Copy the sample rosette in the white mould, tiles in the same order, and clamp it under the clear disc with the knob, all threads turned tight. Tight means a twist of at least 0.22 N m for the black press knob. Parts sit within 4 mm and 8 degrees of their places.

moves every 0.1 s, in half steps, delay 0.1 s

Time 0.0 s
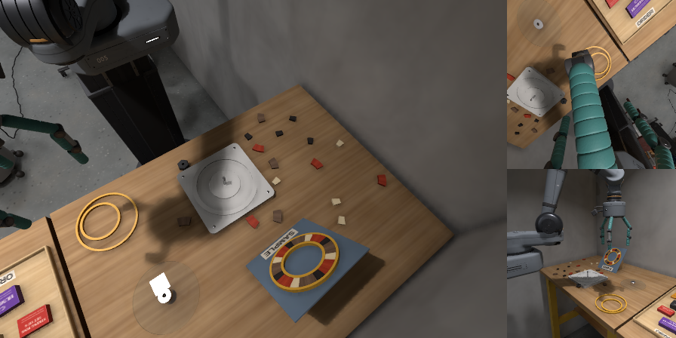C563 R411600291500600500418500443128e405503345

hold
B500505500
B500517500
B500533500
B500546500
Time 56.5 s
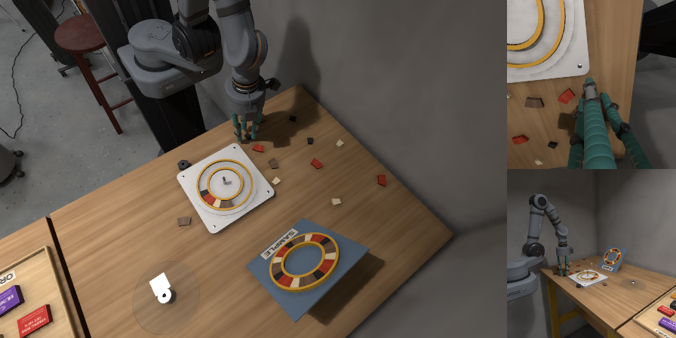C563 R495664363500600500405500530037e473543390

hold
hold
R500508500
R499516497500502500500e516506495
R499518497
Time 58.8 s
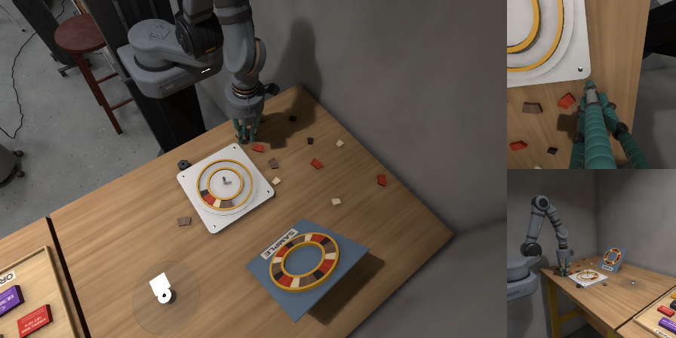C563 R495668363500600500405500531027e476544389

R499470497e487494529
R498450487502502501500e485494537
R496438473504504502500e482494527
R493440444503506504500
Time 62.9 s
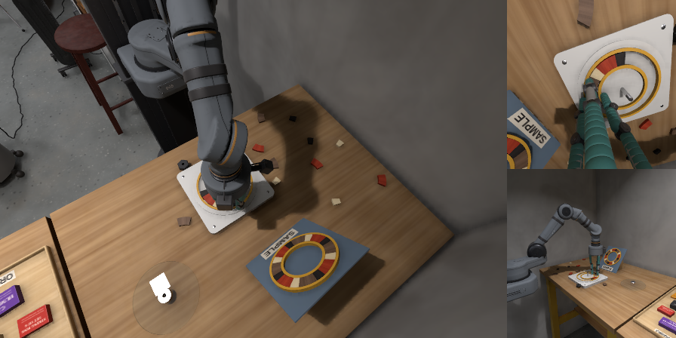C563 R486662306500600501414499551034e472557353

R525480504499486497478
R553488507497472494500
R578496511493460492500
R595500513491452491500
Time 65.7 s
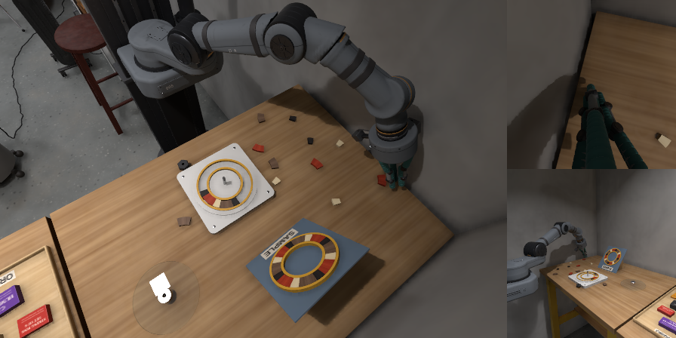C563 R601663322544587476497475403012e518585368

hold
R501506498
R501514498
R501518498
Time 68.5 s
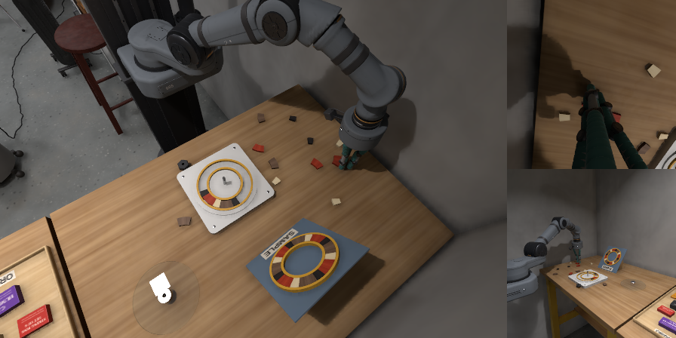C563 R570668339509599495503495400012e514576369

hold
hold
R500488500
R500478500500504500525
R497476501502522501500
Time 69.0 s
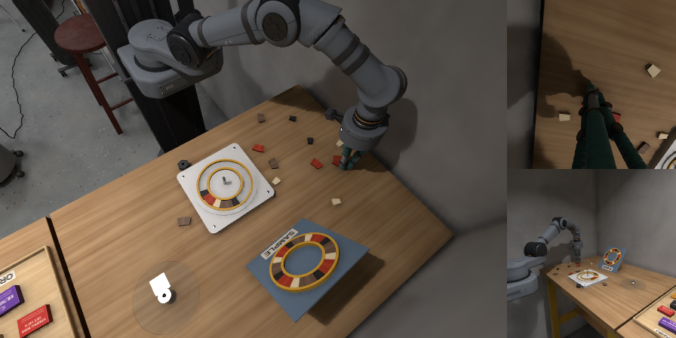C563 R570666339510599495503495400012e513575369

R497482501504542502500
R497486501506554501500
R495488502508558502500
R490488502508560502500
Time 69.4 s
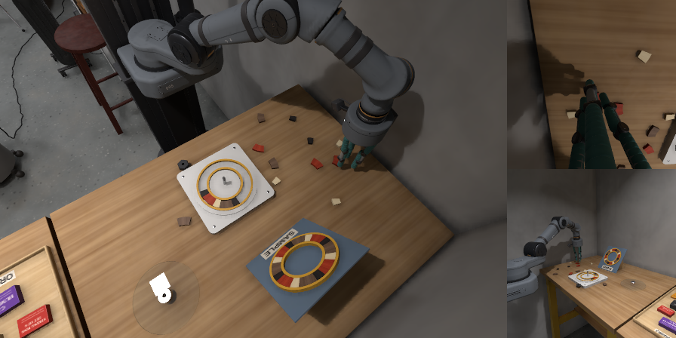C563 R569662339507600496470499404037e514575370

R489490503505560503500
R488492505504560502500
R486496506504560502500
R484502505505560503500
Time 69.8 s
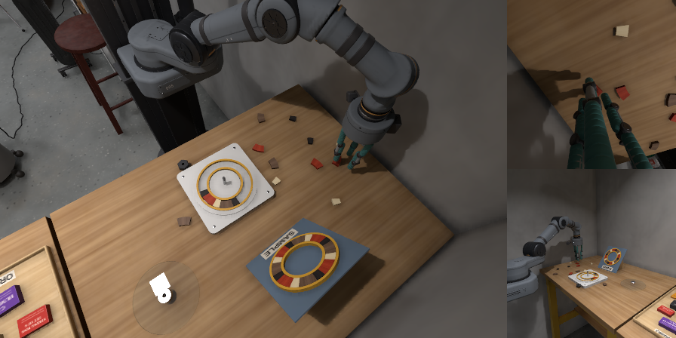C563 R567660340505600497431501428037e514574371

R487508504504560505500e507506508
R492512503503560504500e510510507
R496514503503558504500e507514504
R497514501503544504500
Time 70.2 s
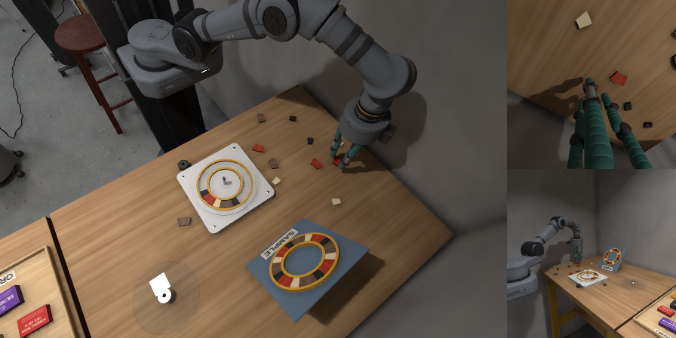C563 R564662341501600500404501471037e515576372

R500514500501530503500
R502510501500516500500
hold
hold
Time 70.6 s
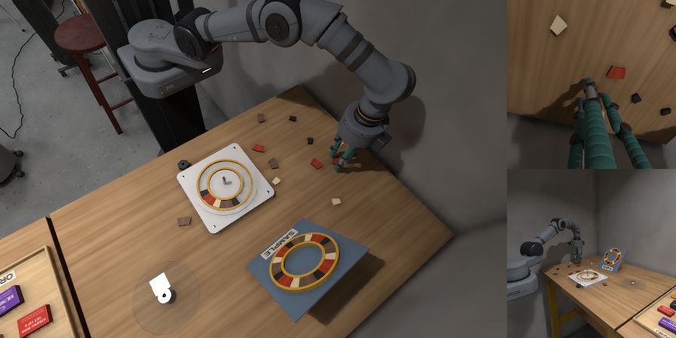C563 R565664341500600500401500485037e516577372

hold
R498508499500498500500
R497516501
R497518501
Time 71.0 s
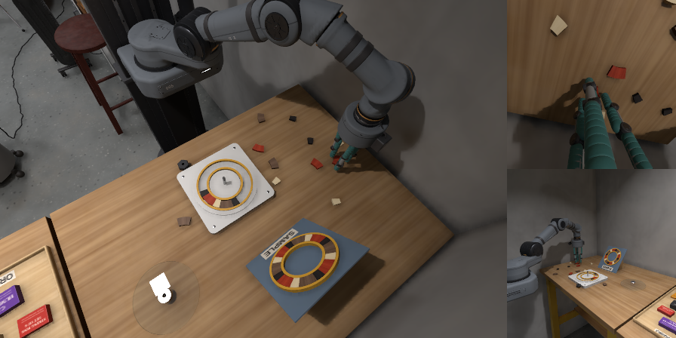C563 R564665341500600500401500485037e516578372

R500516500
hold
hold
R500500500
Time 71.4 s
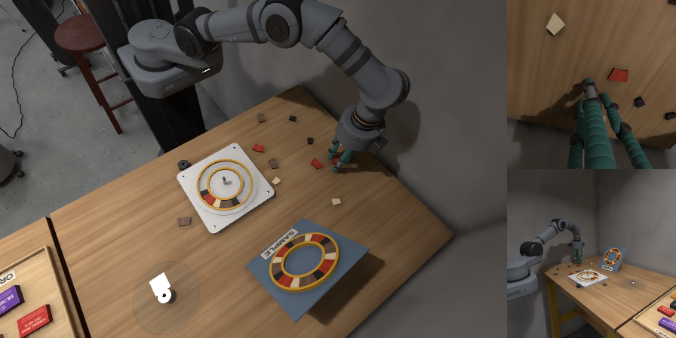C563 R564668341500600500401500485037e516578372

R500500500500500500487
hold
hold
hold
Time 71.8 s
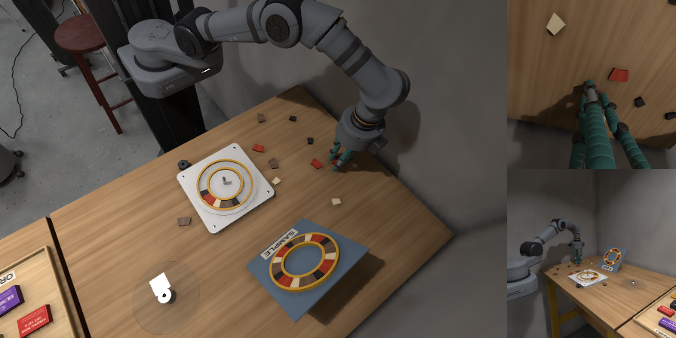C563 R564668341500600500401500485027e516578372

hold
R500502500500500500495
hold
hold
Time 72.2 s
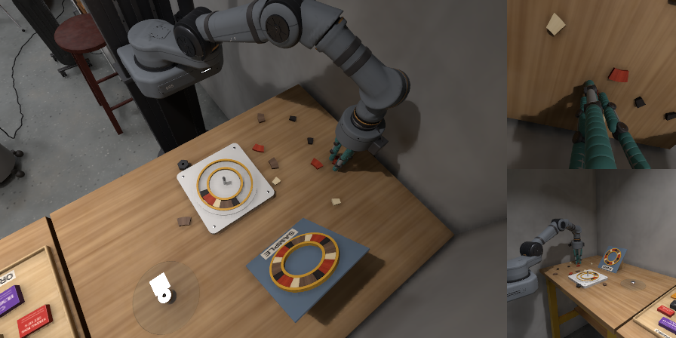C563 R564668341500600500401501485026e516578372

R500486500
R496472500
R478460491501502503500
R456460481501506503500
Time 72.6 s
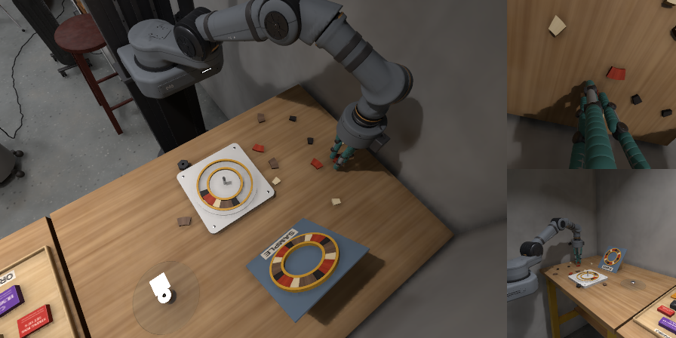C563 R562663340500600500401500485026e514575372

R428474469503508504500
R409488462503508504500
R402496458503508504500
R401500460503510504500
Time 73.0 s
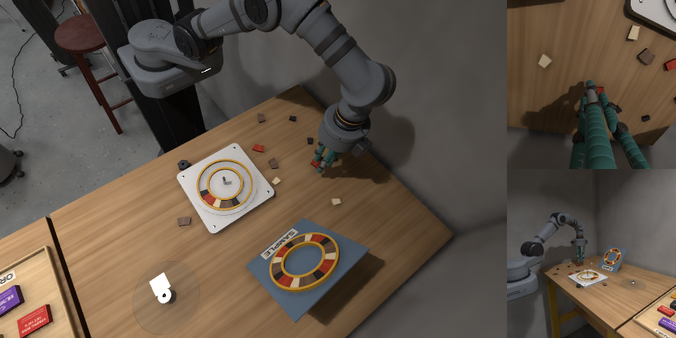C563 R544659332499600501400499491026e504566368

R400500462503510506500
R401500460503510506500
R400500457502510505500
R401502460502508505500
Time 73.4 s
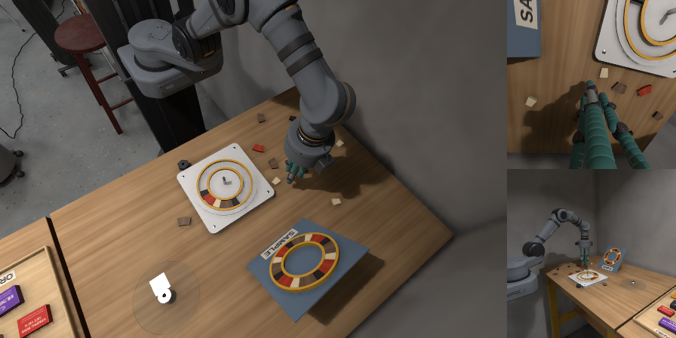C563 R523659323496600504400496499026e492561363

R403500461502508505500
R408500461503510504500
R416500463501508503500
R424500468500506504500
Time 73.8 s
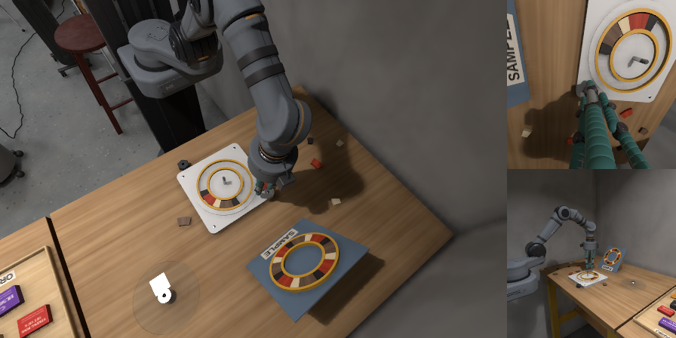C563 R502659315494600505400494505026e482558357

R441498474500506504500
R456500481501504503500
R474506489501502503500
R489510494
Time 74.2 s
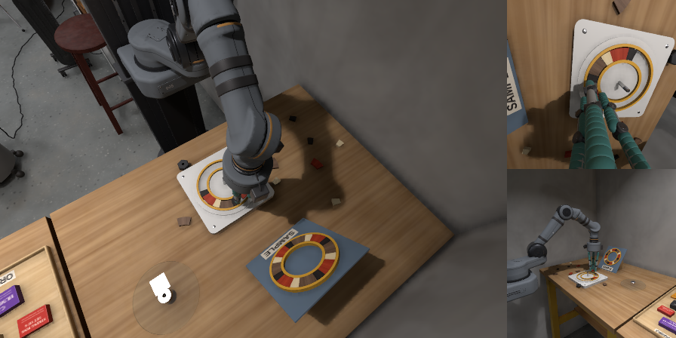C563 R492660310492600506401492508026e477558354

R498508499
R500502500500502500500
R500500500
hold
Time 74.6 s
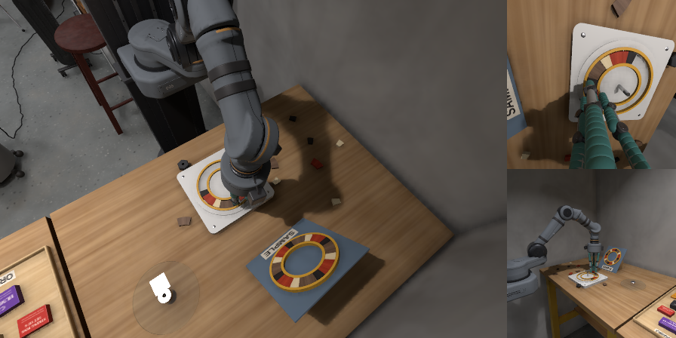C563 R492660310492600506401491509026e477559353

hold
R502504501500498500500
R501508503500496500500
R501508503500496500500
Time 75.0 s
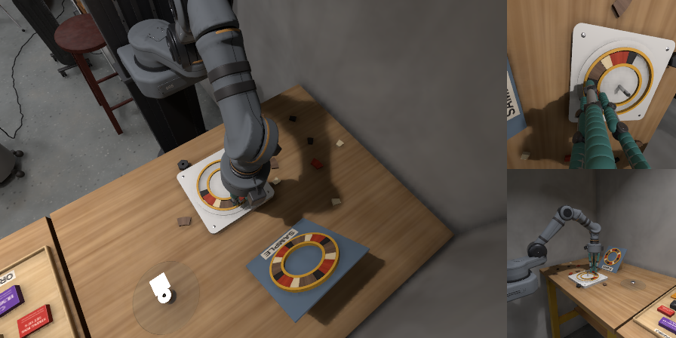C563 R492661310492599506401491507026e478559353

R500506500
R501504498
R504502497498502499500
R502502496496504495500
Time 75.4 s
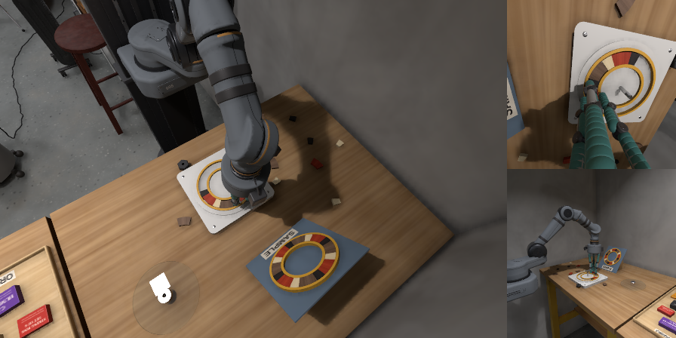C563 R492662310492600505401492507026e478559353

R496502498494508490500e490494515
R493502496494510490500
R493500496495510493500
hold
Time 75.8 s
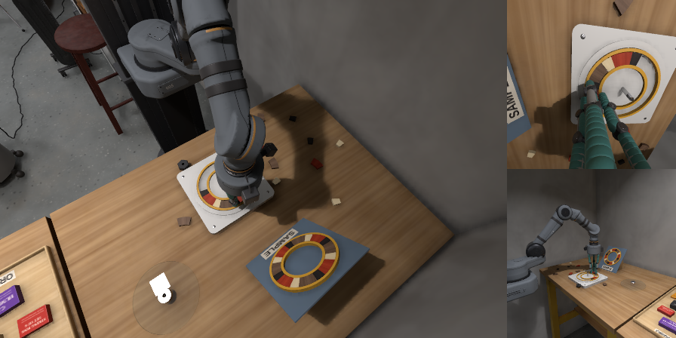C563 R491663309499600501401499514026e475558356

hold
hold
R500502500500500500514
R500502500500500500507
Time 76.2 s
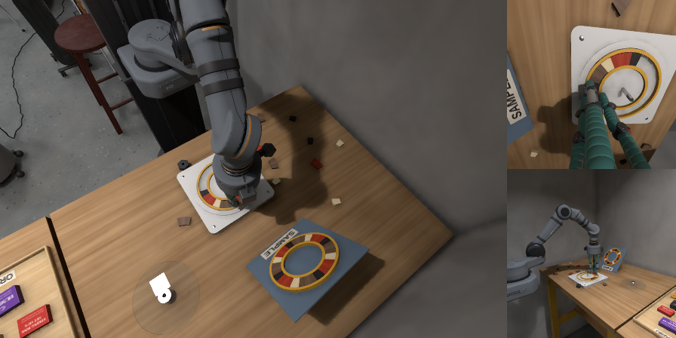C563 R491663309499600501401499514028e475558356

hold
hold
R502494501
R504482505500496500500
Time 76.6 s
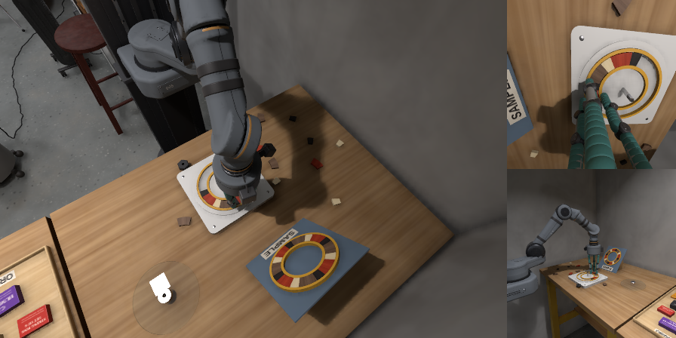C563 R491663309499600501401499514034e475557356

R519480515499488497503
R544488528499476497500
R569498540497466496500
R583500548497458496500
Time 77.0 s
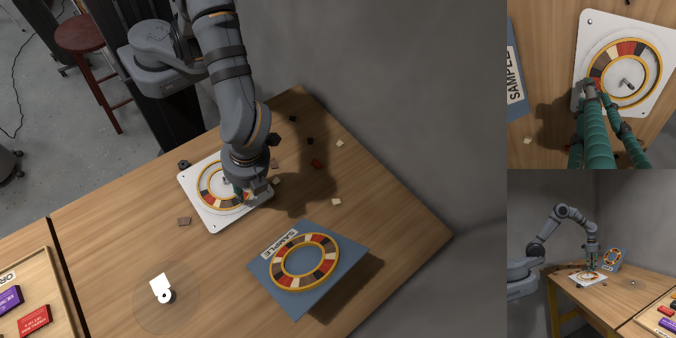C563 R500660315501600500400501498037e479555361

R590500553498454495500
R593498555497454494500
R593498555496452495500
R593500555496452495500
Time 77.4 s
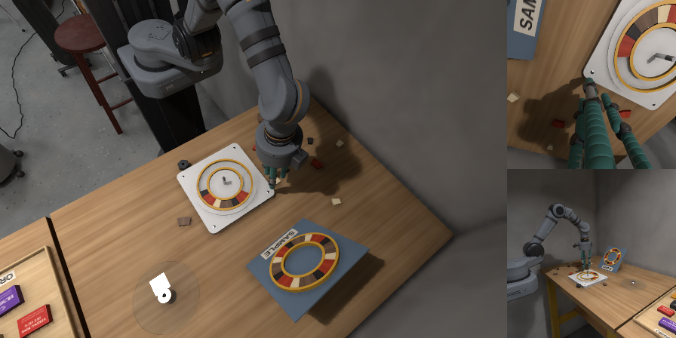C563 R520659327505600498407504463037e487555369

R593502555497454494500
R594502553495454493500
R591500554494454495500
R592500557493452496500
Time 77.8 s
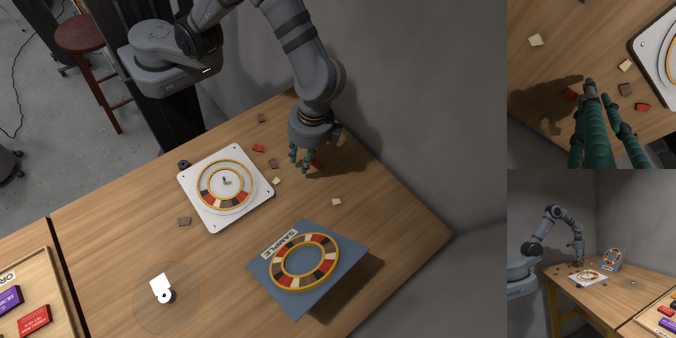C563 R541660339509600497426505432037e496557376

R590500553493454496500
R589500551494456495500
R583500548494458495500
R574500543493462496500
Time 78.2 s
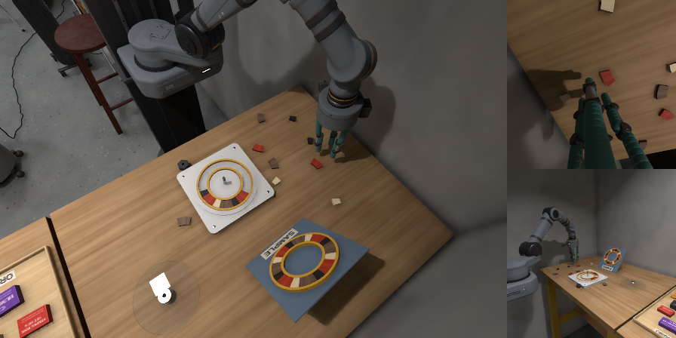C563 R560660350513599495454502411037e506560382

R562502537493468496500
R547508527496474495500
R530514516497482496500
R512516506497490496500
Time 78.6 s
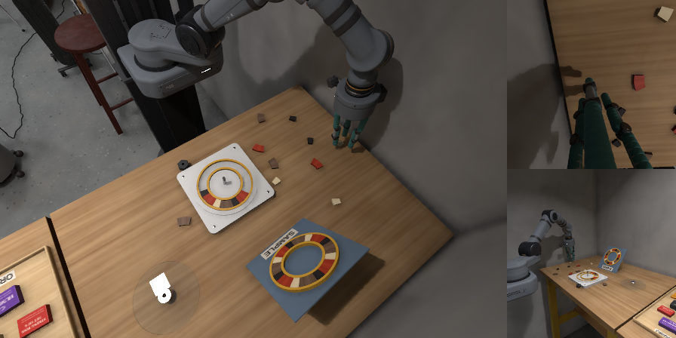C563 R570662357515599494472499404037e511564385

R504514502
R500506500500498500500
hold
hold
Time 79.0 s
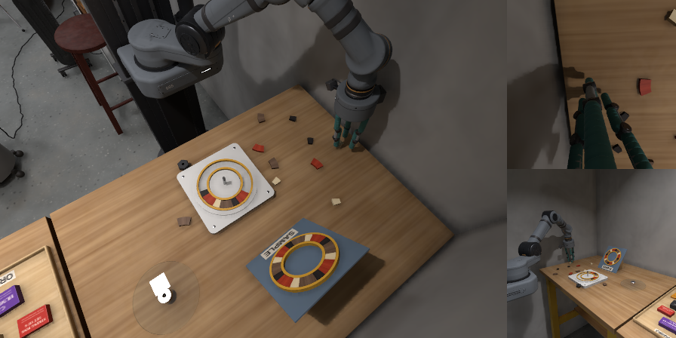C563 R571664357516599494475498403037e512564385

hold
R502508501500502500500
R503516499500504500500
R503520499
R500518500
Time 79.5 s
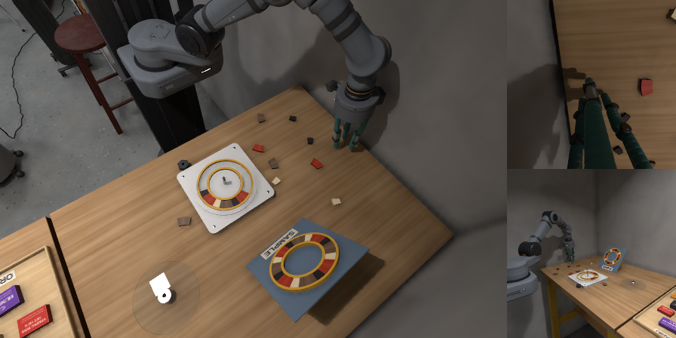C563 R571666357516599494473498404037e513566385

hold
hold
hold
R500500500500500500487
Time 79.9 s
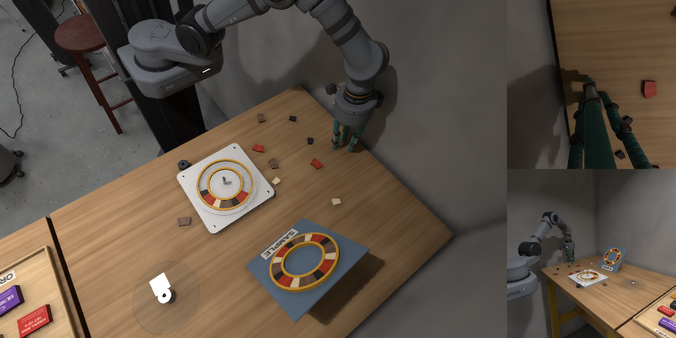C563 R571667357516599494473498404037e513566384

hold
hold
hold
hold
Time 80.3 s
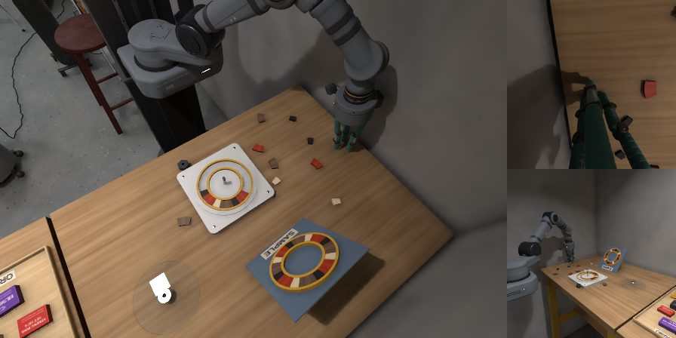C563 R571667357516599494473498404027e513566384

hold
R500500500500500500495
hold
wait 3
R498488499
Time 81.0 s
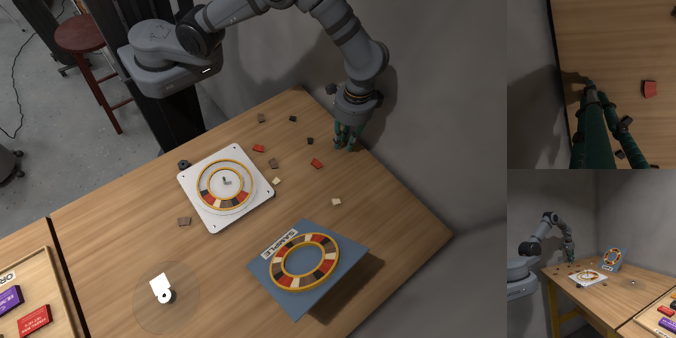C563 R571667357516599494473498404027e513566384

R495474497500502500500
R480462490500510500500
R461458480501520503500
R436470467502526505500
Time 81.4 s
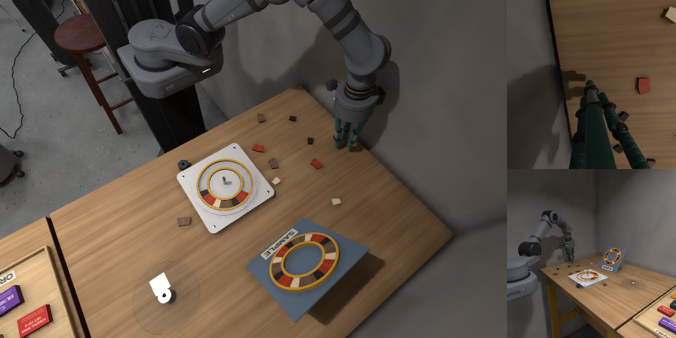C563 R568661355516599493468498405027e509561385

R419486456503530506500
R410496451502532505500e462480487
R409500453501532507500
R410502456501532507500
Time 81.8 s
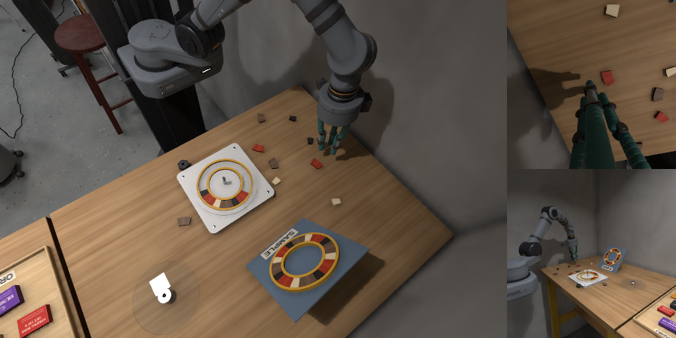C563 R550658346511599492447498415027e499556382

R409502453501534507500
R409502450499534506500
R407502449499532506500
R408500452497532505500
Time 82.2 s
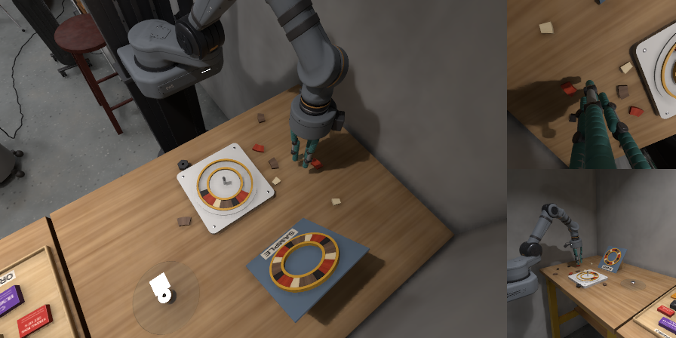C563 R531658335504599490428496431027e491553377

R409500450497532505500
R410500451497532505500
R414500453497532505500
R425500459498528504500
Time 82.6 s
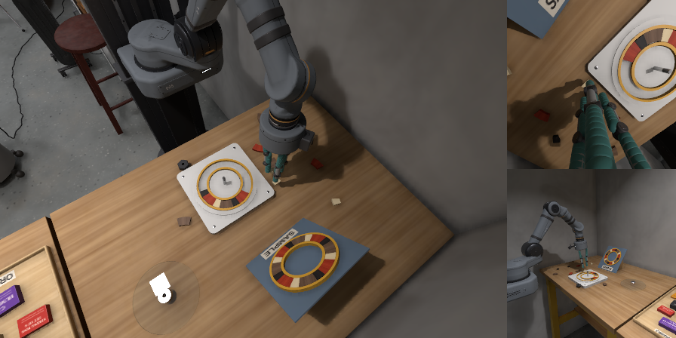C563 R511658324499599488413493451027e483551373

R435500464498524504500
R446500470496518503500
R458502476496514503500
R475506487499510502500
